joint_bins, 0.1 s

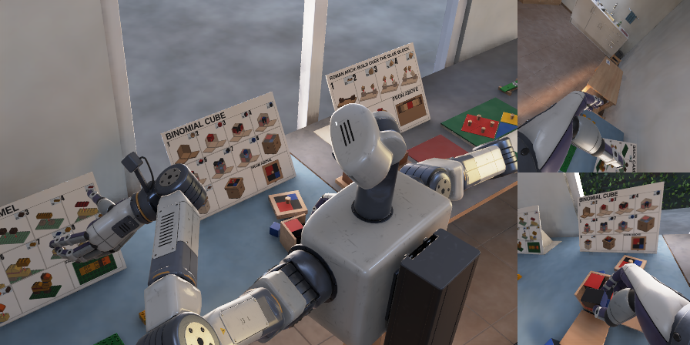R joints -22 76 -22 112 50 -2 65, 417 -304 845, 13 69 -71, 98 -20 0, 15, tips 15 25 124, 15 64 126, 6 45 62, -10 43 56, -22 42 51. L joints 27 120 9 137 -105 94 3, 403 438 1355, 93 16 -34, 28 -89 35, 96, tips 15 12 123, 21 -106 124, 4 -106 125, -13 -107 122, -28 -104 102. Torso joints 745. Base. Camera -484 860 2225, 54 -55 -63, -71 -71 1

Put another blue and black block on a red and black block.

130 122 126 124 128 131 128 0 128 128 128 128 128 128 128 128 128 128 128 128 128 128 128 127 128 128 128 128 128 128 255 128 128 128 128 128 128 128 128 128 128 128 128 128 128 128 128 128 128 128
